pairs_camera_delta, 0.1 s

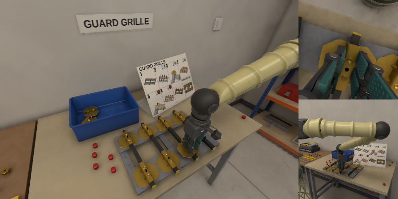R 176 193 576, -1 81 58, -87 28 -41, 20. Base. Camera 555, 1 -81 -58

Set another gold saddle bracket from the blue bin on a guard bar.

position x=-1 y=+1 z=+0 grip=-19 | base forward=+0 left=+0 turn_left=+0.0
